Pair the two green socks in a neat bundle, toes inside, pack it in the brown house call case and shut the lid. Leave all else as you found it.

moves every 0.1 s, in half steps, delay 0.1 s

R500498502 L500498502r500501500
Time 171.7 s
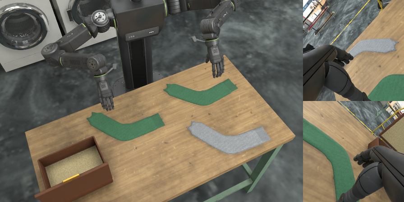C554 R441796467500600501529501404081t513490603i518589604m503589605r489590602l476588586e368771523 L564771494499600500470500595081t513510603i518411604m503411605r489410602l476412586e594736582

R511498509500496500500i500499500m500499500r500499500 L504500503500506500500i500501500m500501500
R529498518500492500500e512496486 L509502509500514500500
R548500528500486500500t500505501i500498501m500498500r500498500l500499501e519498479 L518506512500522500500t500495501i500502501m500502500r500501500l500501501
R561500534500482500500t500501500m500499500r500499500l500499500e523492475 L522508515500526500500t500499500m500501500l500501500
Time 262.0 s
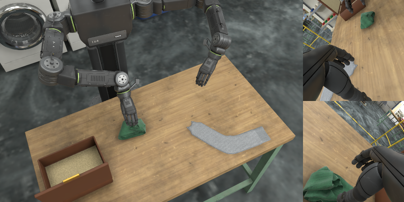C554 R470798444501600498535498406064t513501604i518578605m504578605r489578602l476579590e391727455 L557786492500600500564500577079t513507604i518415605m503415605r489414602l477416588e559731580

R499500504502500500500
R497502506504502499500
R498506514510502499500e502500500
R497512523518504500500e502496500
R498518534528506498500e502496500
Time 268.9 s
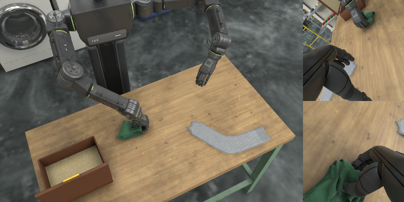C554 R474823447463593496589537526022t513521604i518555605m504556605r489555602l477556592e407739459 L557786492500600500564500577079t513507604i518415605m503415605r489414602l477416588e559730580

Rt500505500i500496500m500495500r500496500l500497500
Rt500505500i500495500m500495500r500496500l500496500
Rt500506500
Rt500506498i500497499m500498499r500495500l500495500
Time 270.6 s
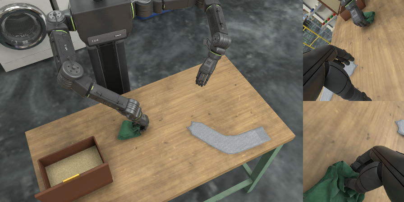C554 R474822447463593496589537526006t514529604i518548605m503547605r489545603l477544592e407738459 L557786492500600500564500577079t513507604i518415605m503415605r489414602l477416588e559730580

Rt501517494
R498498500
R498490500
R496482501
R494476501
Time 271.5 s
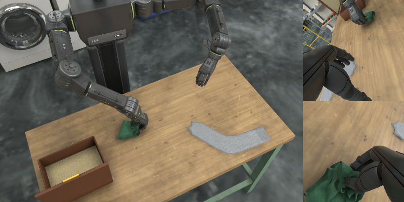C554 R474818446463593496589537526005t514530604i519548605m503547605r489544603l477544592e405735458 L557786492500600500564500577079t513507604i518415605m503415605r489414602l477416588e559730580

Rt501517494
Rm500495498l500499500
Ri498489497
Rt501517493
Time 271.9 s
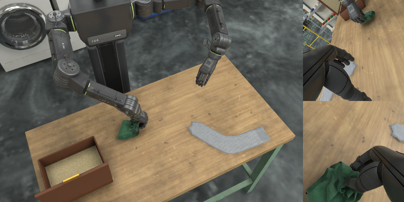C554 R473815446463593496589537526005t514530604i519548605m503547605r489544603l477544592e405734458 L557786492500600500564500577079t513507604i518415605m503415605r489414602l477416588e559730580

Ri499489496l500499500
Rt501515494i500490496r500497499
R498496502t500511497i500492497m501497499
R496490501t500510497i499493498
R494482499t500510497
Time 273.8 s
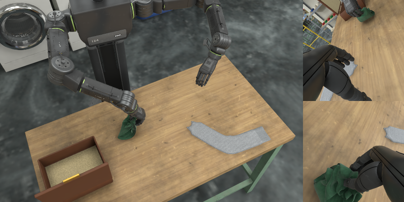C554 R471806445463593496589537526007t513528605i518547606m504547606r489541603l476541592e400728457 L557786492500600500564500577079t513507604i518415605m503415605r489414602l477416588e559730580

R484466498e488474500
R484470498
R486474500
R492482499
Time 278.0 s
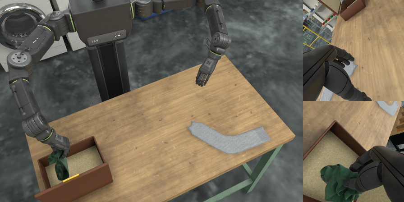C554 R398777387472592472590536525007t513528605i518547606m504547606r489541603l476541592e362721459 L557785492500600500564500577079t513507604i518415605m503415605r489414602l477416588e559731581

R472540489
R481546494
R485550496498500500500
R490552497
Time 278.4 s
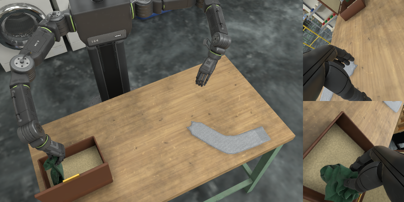C554 R393785384471591471590536525007t513528605i518547606m504547606r489541603l476541592e363726458 L557785492500600500564500577079t513507604i518415605m503415605r489414602l477416588e559731581

R492548499
R496532501
hold
hold
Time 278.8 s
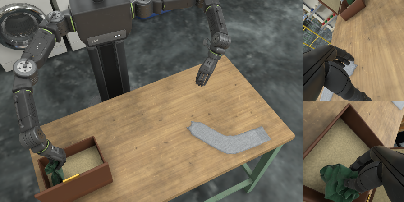C554 R391793383471591471590536525007t513528605i518547606m504547606r489541603l476541592e364731457 L557785492500600500564500577079t513507604i518415605m503415605r489414602l477416588e559731581

hold
hold
hold
R499498504
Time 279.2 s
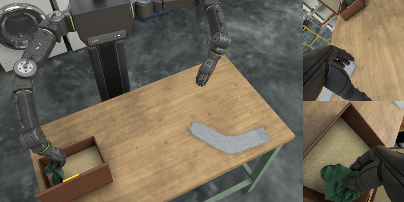C554 R391794383471591471590536525007t513528605i518547606m504547606r489541603l476541592e364732457 L557785492500600500564500577079t513507604i518415605m503415605r489414602l477416588e559731581

hold
hold
hold
hold
hold
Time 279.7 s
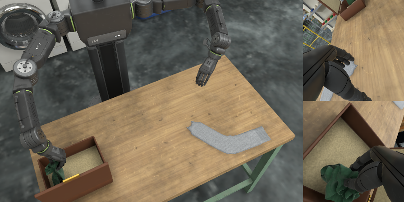C554 R391794383471591471590536525007t513528605i518547606m504547606r489541603l476541592e364731458 L557785492500600500564500577079t513507604i518415605m503415605r489414602l477416588e559731581

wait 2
R499508504
R501518504
R501526506
R505528505500498500500
R511528509e512506498
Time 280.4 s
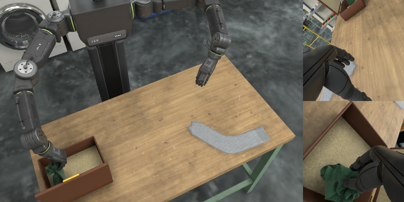C554 R391796384471591471590536525007t513528605i518547606m504547606r489541603l476541592e364733457 L557785492500600500564500577079t513507604i518415605m503415605r489414602l477416588e559731581

R522528511500496500500e514508498
R528526514
R532528516500496500500
R535530518
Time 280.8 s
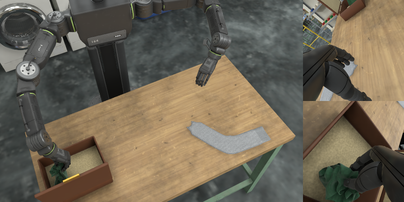C554 R395801385472591470589536526007t513528605i518547606m504547606r489541603l476541592e365734457 L557786492500600500564500577079t513507604i518415605m503415605r489414602l477416588e559731581

R537530517504498498500
R537530517506498497500
R535530518506498497500
R533530518506496499500
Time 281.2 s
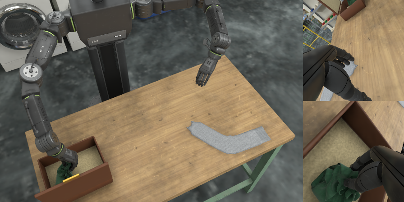C554 R401807387473592472589535528007t513528605i518547606m504547606r489541603l476541592e368737457 L557785492500600500564500577079t513507604i518415605m503415605r489414602l477416588e559731581

R531528518506496499500
R528528516506496499500
R526528515
R524528513506498499500
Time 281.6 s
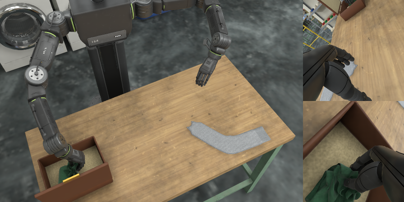C554 R407812390474593475589534531007t513528605i518547606m504547606r489541603l476541592e372740456 L557785492500600500564500577079t513507604i518415605m503415605r489414602l477416588e559731581

R522528511506498499500
R517524510506498499500
R513522508506498499500
R507514507
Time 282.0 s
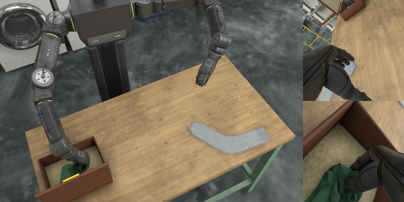C554 R411817392474594478588532534007t513528605i518547606m504547606r489541603l476541592e378745456 L557785492500600500564500577079t513507604i518415605m503415605r489414602l477416588e559731581

hold
hold
hold
hold
R498498502500500498500t500504499i500498500l500501500
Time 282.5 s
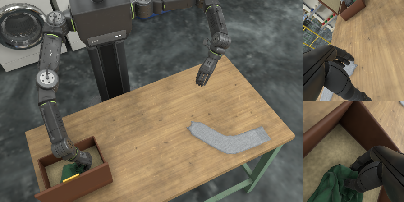C554 R413819392474594479588532535007t513527605i518547606m504547606r489541603l476541592e381746457 L557785492500600500564500577079t513507604i518415605m503415605r489414602l477416588e559731581

Rt500503499i499500500m500500499r500503500l499504500
R496498502501500494500t500497499i500506499m500507499r500512500l499512501
R496498502503500494500t500502499i500502499m500503499r500508500l500507500
R494498503503500492500t500497499i500507499m500507500r501510499l501510500
R496498502t500498499i500503500m500503500r500504499l501505499
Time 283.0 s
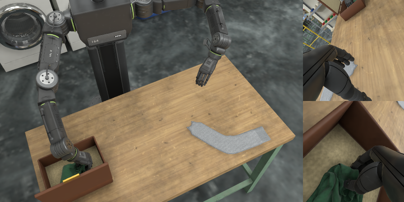C554 R413819392477595480589529535012t513526605i518551605m504551605r489550603l476550592e381747457 L557785492500600500564500577079t513507604i518415605m503415605r489414602l477416588e559731581

R496498502501500494500t500492499i500508500m500507500r500508500l500507500
R494498501501500494500t500495500i500503500m500503500r500503500l500504500
R494496501503500494500t500490500i500507500m500507500r500507500l500508500
R494494501i500503500m500503500r500504500l501505500
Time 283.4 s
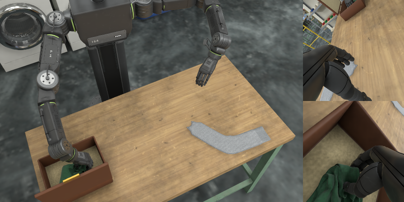C554 R412819392480596481590525535024t513521604i518557605m503557605r489557602l476558592e382748457 L557785492500600500564500577079t513507604i518415605m503415605r489414602l477416588e559731581

R496488502501502496500t500488500i500508500m500508500r500508500l501509500
R494482503501504494500t500484499i500511500m500511500r500512500l500512500
R492470503501504494500t500484500i500515500m500516500r500515500l500512499
R494460503501504494500t500490500i500513500m500513500r500513500l500509498
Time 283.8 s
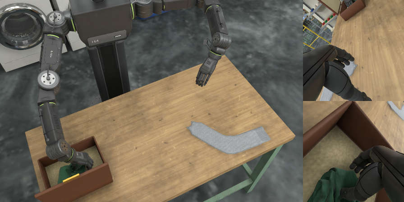C554 R412818392483597482591522535046t513508604i518566605m503566605r489566602l477569592e382748457 L557786492500600500564500577079t513507604i518415605m503415605r489414602l477416588e559731581

R494450503501506492500t500497501m500508500r500508500l500506498e463468497
R494444503501508492500e462462499
R492440503501514490500l500503499
R492438503503518490500t500501500l500501500
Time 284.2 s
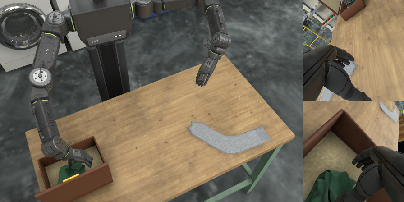C554 R411810392486598483593518532068t513499604i518579605m503579605r489579602l477579590e375742456 L557785492500600500564500577079t513507604i518415605m503415605r489414602l477416588e559731581

R492436501502526488500
R492436501504534485500i500499500r500499500
R492436501502538484500t500501500m500499500
R490440503502540484500i500499500l500499500
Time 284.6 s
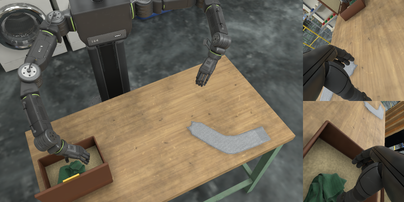C554 R411799392491599486598512518067t513500604i518579605m503579605r489580602l477580590e365736457 L557786492500600500564500577079t513507604i518415605m503415605r489414602l477416588e559730581

R490444503502540484500t500501500r500499500e444466519
R490448503502540484500t500501500i500499500
R492454503502536484500m500499500
R492458503500534486500t500501500i500499500r500499500l500500501
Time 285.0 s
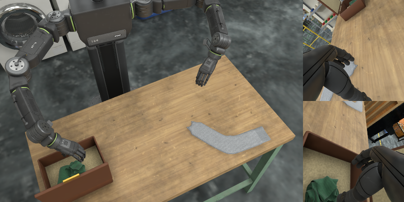C554 R409789392497599488600502493065t513501604i518578605m503578605r489578602l477579590e354730461 L557785492500600500564500577079t513507604i518415605m503415605r489414602l477416588e559730580

R492462503500530486500m500499500l501498501
R494466501500528488500
R494472501502524488500l500499500
R496478501501522490500l500501500
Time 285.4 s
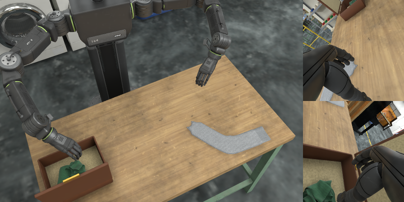C554 R409782392503599489596494474063t513501604i518577605m503577605r489578602l477578591e347727464 L557785492500600500564500577079t513507604i518415605m503415605r489414602l477416588e559730580

hold
Rl500501500
R498498502
hold
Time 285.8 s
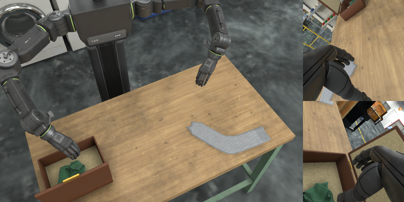C554 R408780392506599489593490465063t513501604i518577605m503577605r489578602l477579590e345726465 L557785492500600500564500577079t513507604i518415605m503415605r489414602l477416588e559730580

hold
R498484502499508496500t500501500m500499500r500499500l500499500
R498468500499516490500i500499500m500499500
R498454498498524486500m500499500
R499450494496526484500i500499500r500499500
R501446490496530484500t500501500i500499500m500499500l500498501e487470512
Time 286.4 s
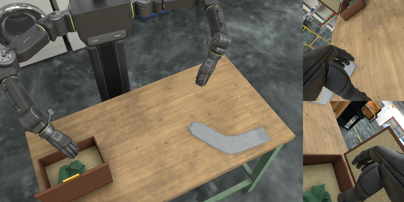C554 R408775391510599487590486458062t513502604i518576605m503577605r489577602l477578590e343724467 L557785492500600500564500577079t513507604i518415605m503415605r489414602l477416588e559730580

R502444484496530484500r500498500l500499501
R503440479494532485500t500506500i500496500m500498500r500499500
R505440477492532485500t500502500i500498500m500498500r500498500l500499500
R509440473492534485500t500505500i500496500m500498500r500499500
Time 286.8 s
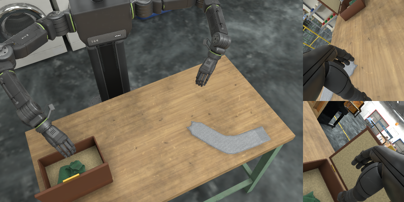C554 R409766388516597483579477443058t513504604i518575605m503575605r489575602l477577591e341719469 L557785492500600500564500577079t513507604i518415605m503415605r489414602l477416588e559731580

R514438466492536485500t499500500i500499500m500498500r500498500l500499500
R520436455490536485500r500499500
R525434444490538485500t500499500r500499500l500499501
R532438435488536487500m500499500r500499500e559468476
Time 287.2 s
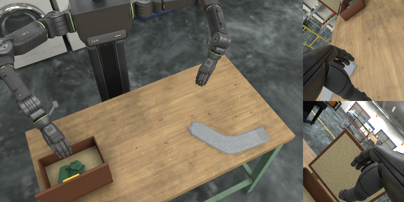C554 R411755382520595474562467429053t512507604i518572605m503573605r489574602l477575591e343713469 L557785492500600500564500577079t513507604i518415605m503415605r489414602l477416588e559731580

R535446429491532489500i500499500r500498500l500498500e567490469
R537462425491526493500t500506500i500497500m500499500
R536478423496520497500t500502500i500499500m500498500l500499500
R538494418496512499500t500505500i500497500r500499500
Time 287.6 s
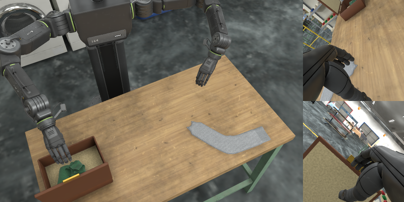C554 R417746369520592465545460420052t513507605i518571605m503572605r489572602l477573592e354709464 L557785492500600500564500577079t513507604i518415605m503415605r489414602l477416588e559731580

R538504418498508498500t500499500i500501500
R531518431498506500500i500501500
R522528453i500501500l500499500
R511544474
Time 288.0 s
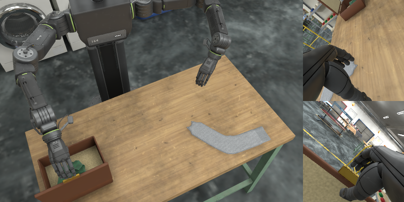C554 R424745355519591464540459418049t513509605i518570605m504571605r489571602l477573592e372716457 L557786492500600500564500577079t513507604i518415605m503415605r489414602l477416588e559731581

R501554492t500502500i500497500m500497500r500497500l500498500
R496558502t500505500m500499500l500498500
R495552509t500502500m500498500r500498500
R495534509t500505500i500497500m500498500
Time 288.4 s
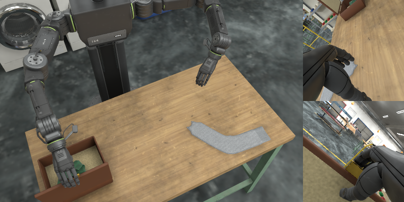C554 R425754352518591463539459418045t513511605i518568605m504569605r489569602l477571592e377722455 L557785492500600500564500577079t513507604i518415605m503415605r489414602l477416588e559731581

Rt500499500i500499500m500499500
Ri500501500l500497500
Ri500501500
R496506502l500496501
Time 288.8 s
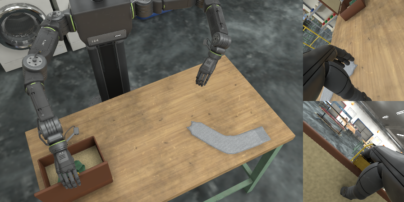C554 R425757352518591462540458418043t513512605i518567605m504568605r489569602l477572591e376723455 L557785493500600500564500577079t513507604i518415605m503415605r489414602l477416588e559730581

R496502502t500501500m500498500r500498500
R496490501t500505500i500498500m500499500r500494500
R494478497t500508499i500496500m500498500r500496500l500498500
R493466495t500509499i500495500m500498500l500499500
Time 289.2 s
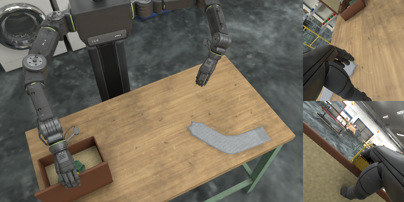C554 R425757352518591463540459418040t513514605i518567605m504567605r490565602l477570592e376723455 L557786492500600500564500577079t513507604i518415605m503415605r489414602l477416588e559731580

R494460497t501508499i500495500m500496500l500499500
R496470501t500496501i500499500m500498500l500496500
Rt500494501i500501500
Rl500498500
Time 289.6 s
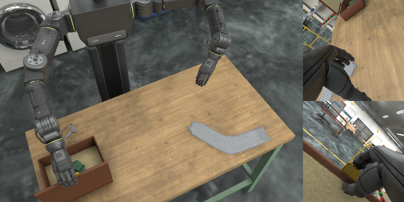C554 R425751351518591463539459418032t513518604i518562605m504563605r490564602l477567592e378722455 L557785492500600500564500577079t513507604i518415605m503415605r489414602l477416588e559731581

Rt500503500i500497500m500497500r500497500l500497500
Rt500505500i500495500m500495500r500495500l500494500
Rr500495500
Rt500504499i500499500m500499500
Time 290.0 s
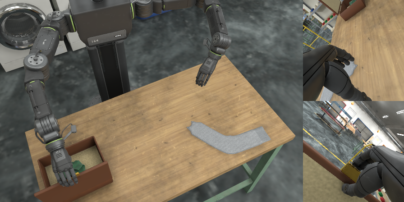C554 R425751351518591463539459418027t513519605i518559605m504559605r490560602l477561592e379722455 L557785492500600500564500577079t513507604i518415605m503415605r489414602l477416588e559731581

R497496504t500508498i500497499m500499499r500495500l500495500
R495494511498500498500l500496500
R490494517i500498500m500499500l500497500e471480506
R485492526496500497500i500499500m500499500r500498500
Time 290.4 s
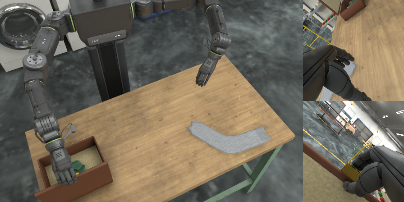C554 R424751351519591462539458418020t513524603i518556604m504558604r490555602l477557592e378721456 L557786492500600500564500577079t513507604i518415605m503415605r489414602l477416588e559731581

R480492535496500497500t501504499i500498500m500498500l500499500
R477492543494500497500t500504500m500498500r500498500
R476494549494500497500i500498500
R474496552494500497500t500504500i500498500m500498500r500498500e432480523
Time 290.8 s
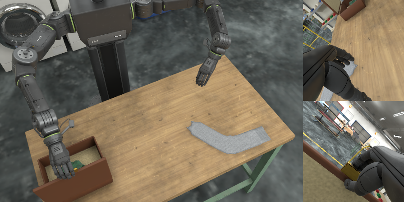C554 R422750356520589459538454420015t513528603i518555604m504556605r490553602l477558592e368715458 L557785492500600500564500577079t513507604i518415605m503415605r489414602l477416588e559731581

R473498556493500495500t500503499e426500522
R473500556493500495500t500501500r500499500
R473502556491500495500t500496501i500502501m500500501r500502499l501500500
R473504554491500495500t500494502i500503501m500501501r500503499
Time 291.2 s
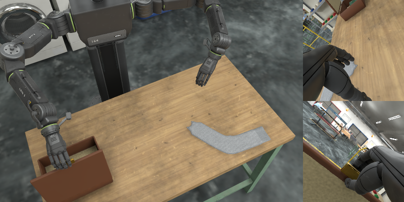C554 R418749365522587455537450422012t513529603i518553605m504555605r489553603l476558592e355713462 L557785492500600500564500577079t513507604i518415605m503415605r489414602l477416588e559731581

R473506554491500495500t500494501
R474508552493498495500r500502500
R478508545494498497500l500499500
R486506530r500499500
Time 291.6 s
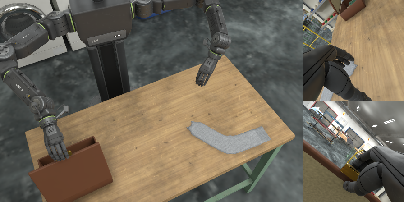C554 R413750374524584451536445425020t513523604i518556605m504556606r489557602l477559592e343718467 L557785492500600500564500577079t513507604i518415605m503415605r489414602l477416588e559731581

R492504515498500498500r500499500
hold
Rl500499499
hold
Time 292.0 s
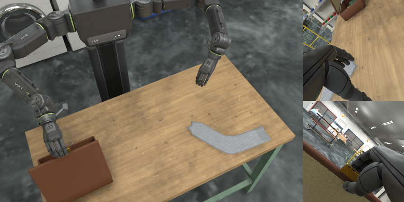C554 R412751377525583449536444425021t513523604i518556605m504556606r489556602l477558592e339721469 L557785492500600500564500577079t513507604i518415605m503415605r489414602l477416588e559731580

R499500504l500499499
R494502513498500500500
R487506524496500499500l500498500
R481512537494500497500l500497500
R476516546493500495500
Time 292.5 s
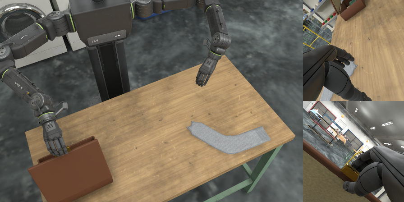C554 R411752379525582448535442426021t513523604i518556605m504556606r489556602l477558591e338722470 L557786492500600500564500577079t513507604i518415605m503415605r489414602l477416588e559731580

R473522554491500495500l500498500
R471526556491500495500t500501500i500499500
R471532558489500495500
R471538558489500493500
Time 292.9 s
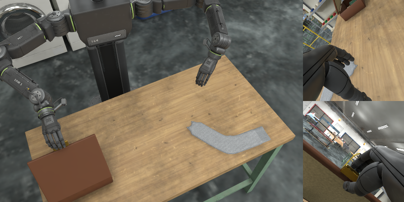C554 R407756388527578444534438429020t513523604i518556606m504556606r489556602l477556591e330728476 L557785492500600500564500577079t513507604i518415605m503415605r489414602l477416588e559731580

R471544558489500493500l500499501
R471548556489500493500l500501501
R472552552489500495500
R476556548489498495500
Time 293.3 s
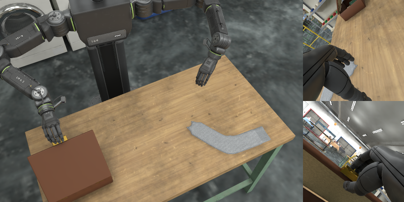C554 R402763397530573439531432434020t513524604i518556606m504556606r489556602l477556592e323734484 L557785492500600500564500577079t513507604i518415605m503415605r489414602l477416588e559731580

R479560543491498495500e485518524
R481564539491498495500t500499500l500501500e490514517
R482566535491500495500
R482564533491500495500i500500499
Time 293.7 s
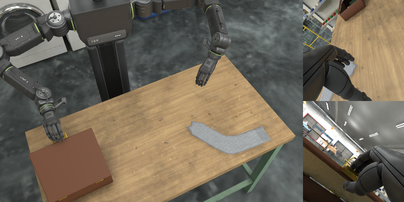C554 R398773404532568435529427438020t513523604i518556606m504556606r489556602l477557592e320737489 L557785492500600500564500577079t513507604i518415605m503415605r489414602l477416588e559731580

R486562528491500495500
R489560524491500495500
R490556519492500497500
R492552517494500497500t500499500i500501500m499501499r500501500l500501500
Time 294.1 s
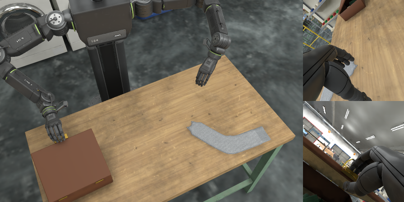C554 R396784409534564431527423442021t513523604i518556605m504556606r489556602l477558592e319741491 L557785492500600500564500577079t513507604i518415605m503415605r489414602l477416588e559731580

R494544513494500497500i500501501
R495536509
R497522504496500499500
Rm501500501
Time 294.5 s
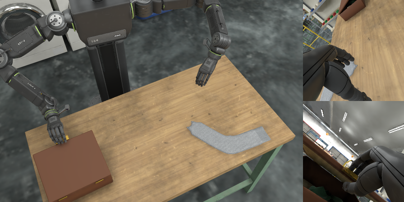C554 R395792411535561429526421445023t513522604i518557606m503557605r489557602l477558592e321744490 L557785492500600500564500577079t513507604i518415605m503415605r489414602l477416588e559731580

R498502502
hold
hold
R499510504
R499522504498500498500l500501500
